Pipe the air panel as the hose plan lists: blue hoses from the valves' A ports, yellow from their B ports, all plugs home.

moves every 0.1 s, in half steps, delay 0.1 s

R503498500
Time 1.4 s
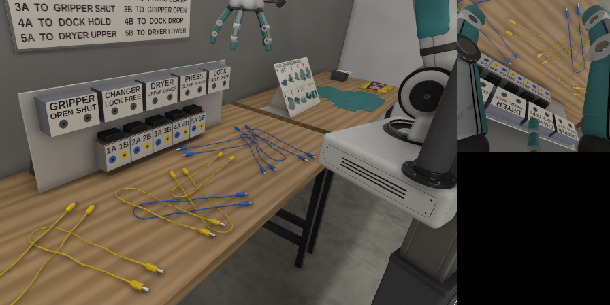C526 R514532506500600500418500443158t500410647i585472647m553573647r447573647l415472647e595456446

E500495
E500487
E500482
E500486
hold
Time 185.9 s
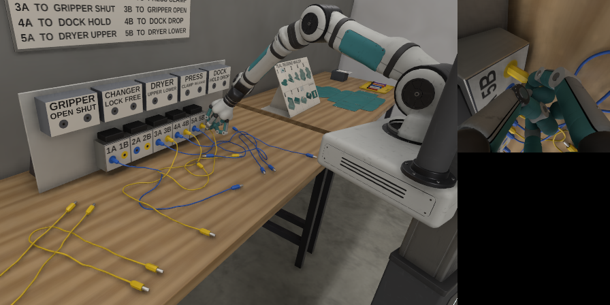C526 R491631571449585516516527405025t500529598i504496643m516522608r495502643l514505619e569514497

Ri506500502r499506502
Ri512499504r495511504
hold
R501498498
Ri503499501r499503501
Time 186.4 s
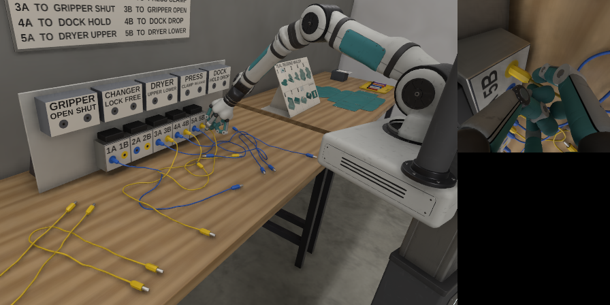C526 R491631571449585516516528405032t500529599i515495646m516522608r491512646l514505619e569514497

hold
hold
hold
hold
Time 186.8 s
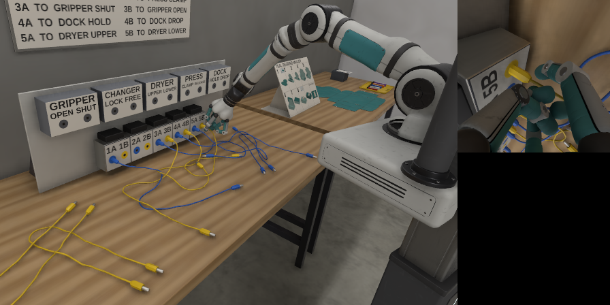C526 R491631571449585516516528405032t500529599i515495647m516522608r491513647l514505618e569514497

hold
hold
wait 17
R520484486
R536470473
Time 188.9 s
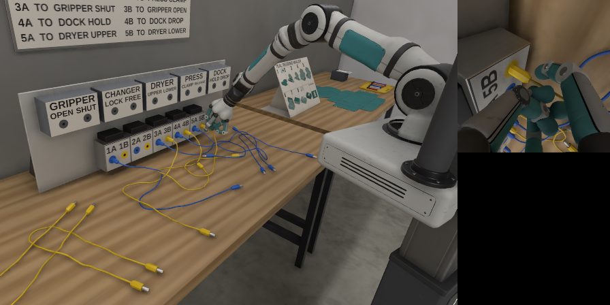C526 R491631571449585516516527405032t500529598i515495647m516522608r491513647l514505619e570511496

R543466471497508503500
R542474470495518503500
R536480473493526502500
R529486478490530502500
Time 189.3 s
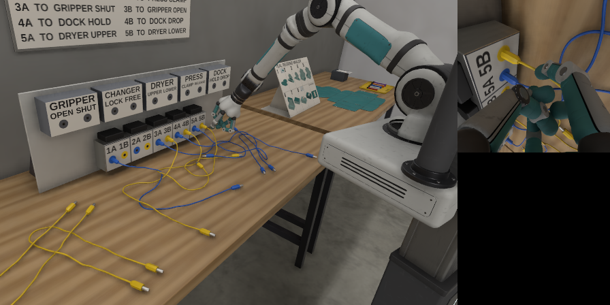C526 R499624564449584519507526404032t500529599i515495647m516522608r491513647l514505618e574499492

R527490481490532505500
R526492482492534503500
R524494481493534502500
R523494483495534503500
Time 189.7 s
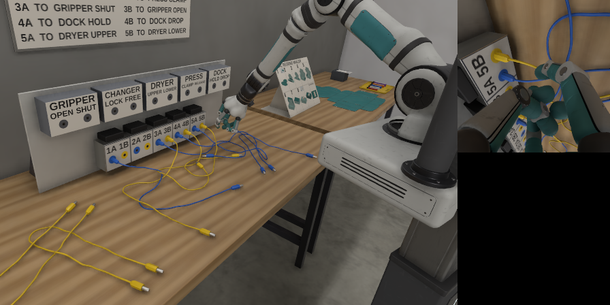C526 R505623561453584526481519404032t500529598i515495647m516522608r491513647l514505619e575493489

R523496483495534503500
R523496483493534502500
R523498483493534502500
R521498484495534503500
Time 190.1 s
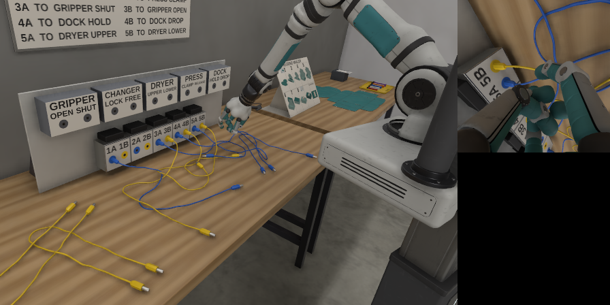C526 R510622557459585533456514411032t500529599i515495647m516522608r491513647l514505619e574489486

R523500483496536502500
R521498484496536502500
R520498483496534502500
R521500484496534502500
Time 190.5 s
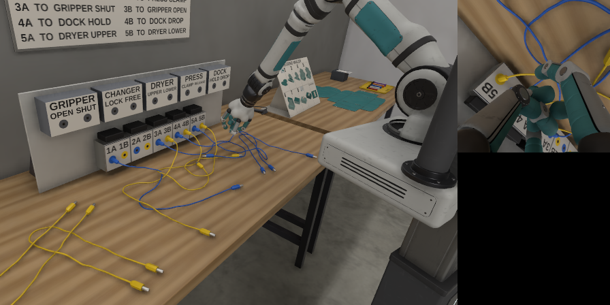C526 R514622555468586540434510426032t500529598i515495647m516522608r491513647l514505619e573486482

R521500484496534502500
R521500484497536500500
R521500484497536500500
R519500484497534500500
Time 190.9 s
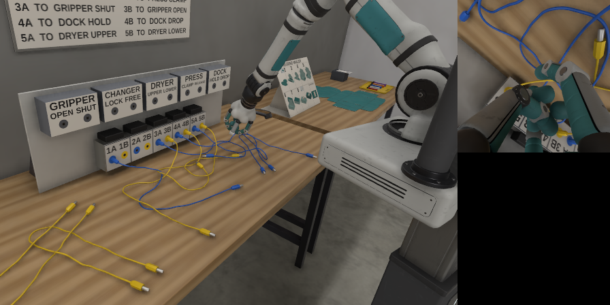C526 R519622551480587546414507449032t500529599i515495647m516522608r491513647l514505619e572484479

R520500486497534500500
R520498486497536500500
R519498487497536500500
R518498489496534502500
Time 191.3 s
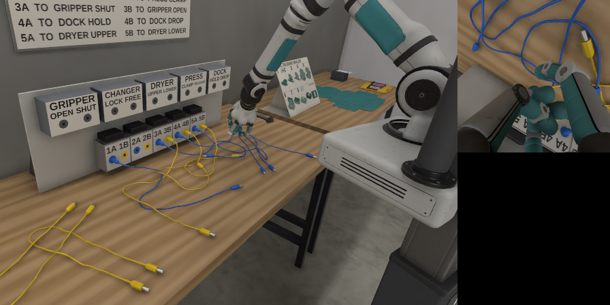C526 R522622549491588547405506470032t500529599i515495647m516522608r491513647l514505618e570484477

R516498487496534502500
R516498487497532500500
R512498492498520499500
hold
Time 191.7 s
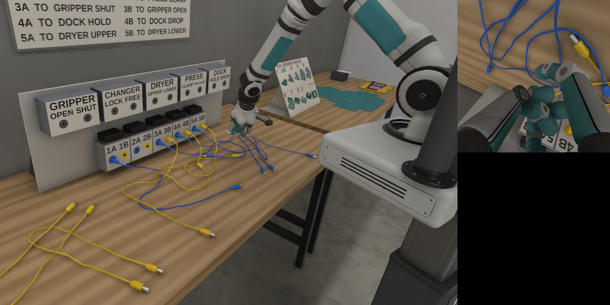C526 R526622546501589546400505494032t500529599i515495647m516522608r491513647l514505619e569484476

hold
hold
R510498495499516502500
R515498489499530502500
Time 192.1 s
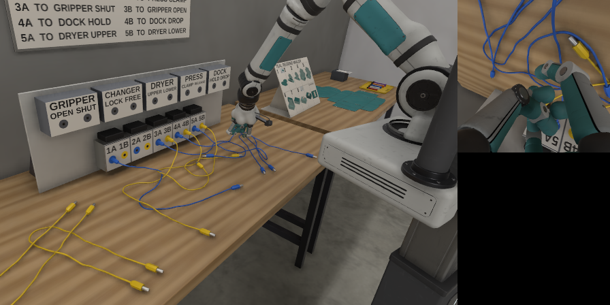C526 R526622546503589546400505497032t500528599i515495647m516522608r491513647l514505618e568484476

R516498487497534500500
R518498489496534502500
R518498489496536502500
R516498490494536500500
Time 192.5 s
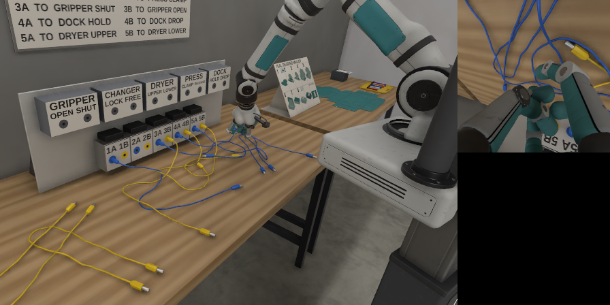C526 R530622543515590541404504526032t500529598i515495647m516522608r491513647l514505619e567485475

R516498490494534500500
R519498490496534502500
R519498490496534502500
R518498489494536500500
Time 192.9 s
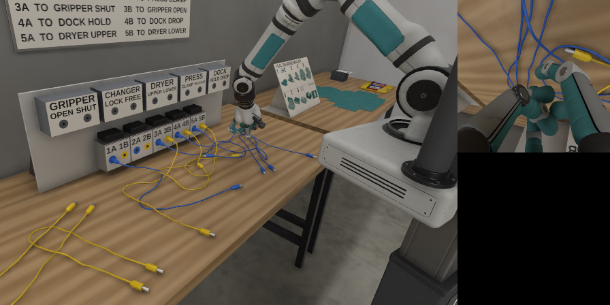C526 R533622541523591534412505548032t500529599i515495647m516522608r491513647l514505618e567486476

R516498490493536499500
R516498490493534499500
R519498490494534500500
R519498490493534502500
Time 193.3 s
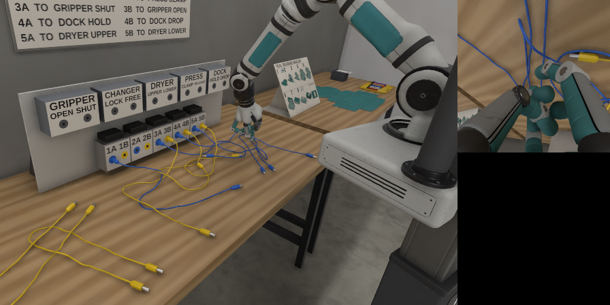C526 R537622538531593522428508569032t500529598i515495647m516522608r491513647l514505619e567488478

R519498490492534501500
R519498490492534501500
R519500490490534499500
R521500491490534499500
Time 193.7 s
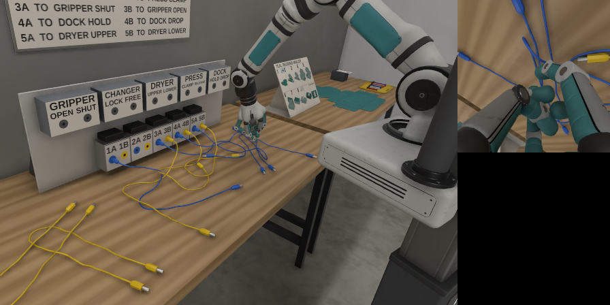C526 R540622536534594507449512585032t500529599i515495647m516522608r491513647l514505619e568490481

R519502490490534499500
R519502490490532499500
R518502492490532499500
R518504492487534500500
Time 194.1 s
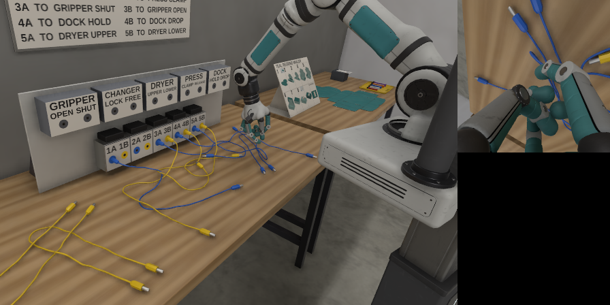C526 R545623533535593490475520595032t500529598i515495647m516522608r491513647l514505619e570492485

R516506493487534500500
R516508493487532500500
R516510493487532500500
R514512493486532498500
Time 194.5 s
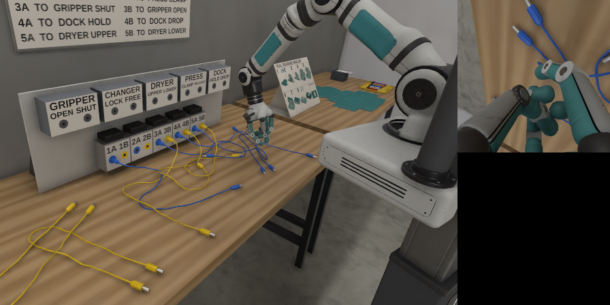C526 R547625531531591474497528596032t500529599i515495647m516522608r491513647l514505619e573496490

R511514496484532500500
R510518498486530501500
R510526498489524501500
R507530498493514499500
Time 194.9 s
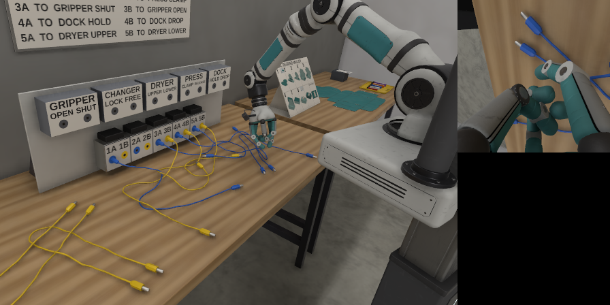C526 R549628530524588458519538590032t500529599i515495647m516522608r491513647l514505618e575503496

R504518498497506500500
R503504497
hold
hold
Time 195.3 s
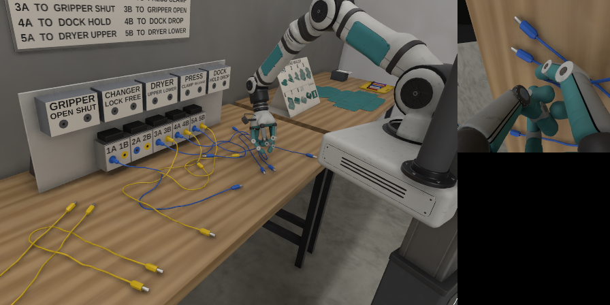C526 R549632530522587455523540589032t500529599i515495647m516522608r491513647l514505619e575505497

hold
hold
hold
hold
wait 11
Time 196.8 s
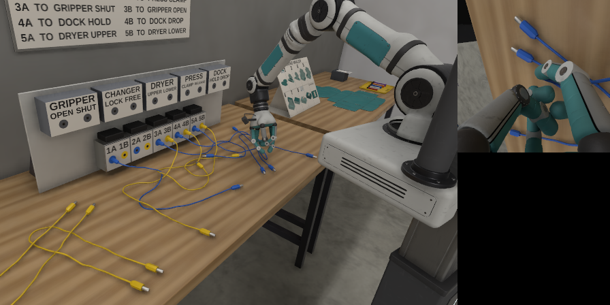C526 R549632530522587455523540589032t500529599i515495647m516522608r491513647l514505618e575505497

hold
hold
hold
hold
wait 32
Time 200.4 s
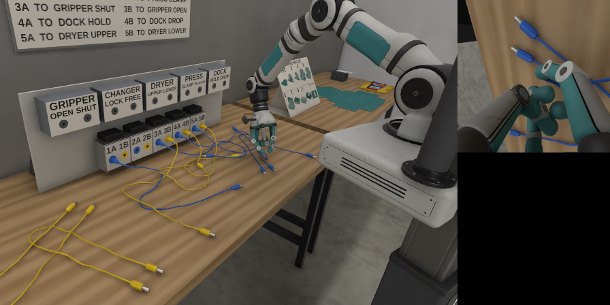C526 R549632530522587455523540589032t500529599i515495647m516522608r491513647l514505619e575505497

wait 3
R506506490
R512514476500498500500
R515518468
R513520466500498500500
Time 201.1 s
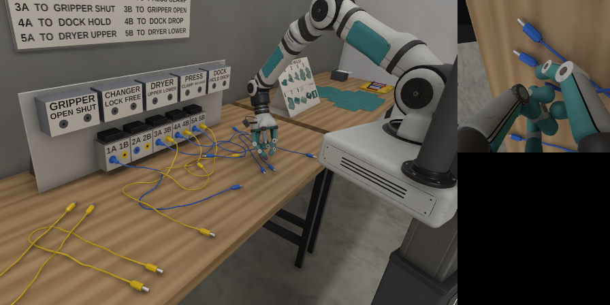C526 R551635525522587455522540589032t500528599i515495647m516522608r491513647l514505618e575504496

R512522471
R511522478500498500500
R507520485
R505518491
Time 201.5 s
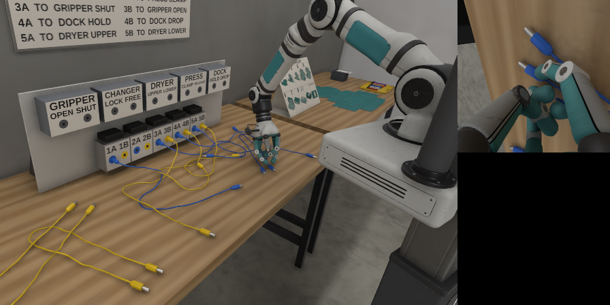C526 R553640520523586455521540589032t500529598i515495647m516522608r491513647l514505619e574505496

R505516494
R504514495
R503508497
R503502500
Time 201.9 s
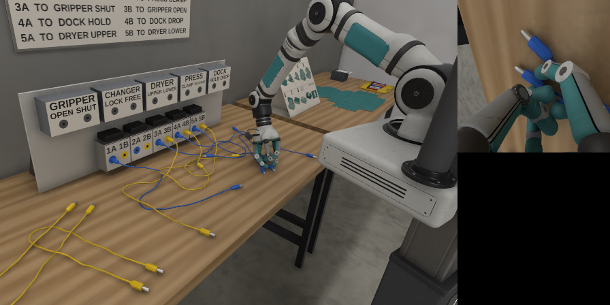C526 R553643520523587455521540589032t500529599i515494646m516522608r490512646l514505618e573507497

Ri501501501
Ri502502501r500502501
Ri491505498r507493498
Ri484508490r511487492
Ri485507491
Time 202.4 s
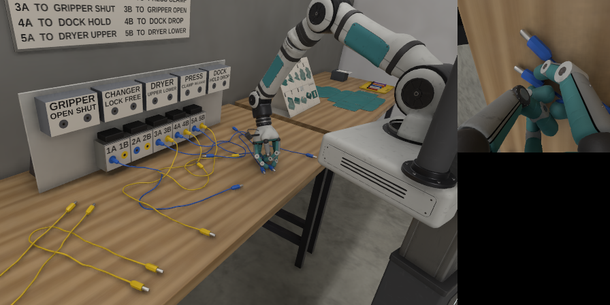C526 R553643520523587455521540589030t500529598i512495647m516522608r491510647l514505619e573507497

Ri487508491r510491492
Ri489508492r511492492
hold
hold
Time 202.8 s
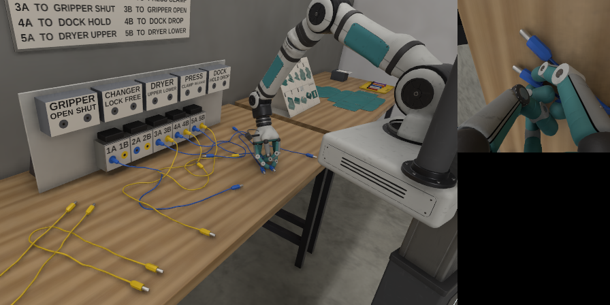C526 R553643520523586455521540589030t500529599i511495646m516522608r491509646l514505618e573507497

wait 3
Ri482508487r513485487
hold
hold
Rr515487488
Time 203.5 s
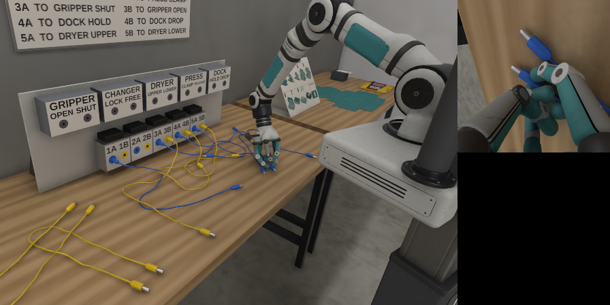C526 R553643520523586455521540589030t500529599i510493645m516522608r490507645l514505619e573507497

Ri484510488r515488488
hold
hold
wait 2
R501496498
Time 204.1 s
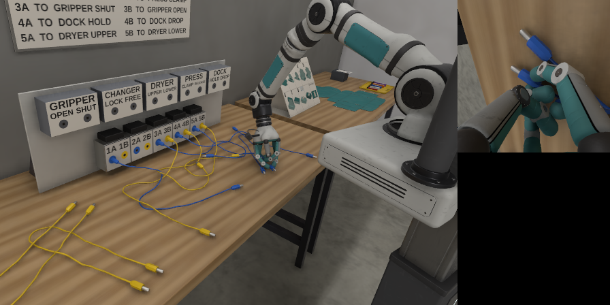C526 R553643520523586455521540589030t500529598i510493645m516522608r490507645l514505619e573507497

R501494498
R501494498
R503492500
R503478500
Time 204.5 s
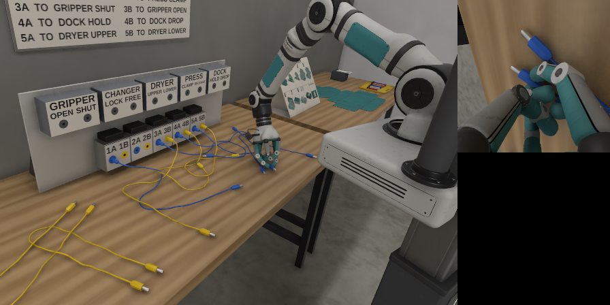C526 R553642520523587455521540589030t500529599i510493645m516522608r490507645l514505619e573506496

R503464500
R500448497502492504500
R495436496503482508500
R487442494505474510500
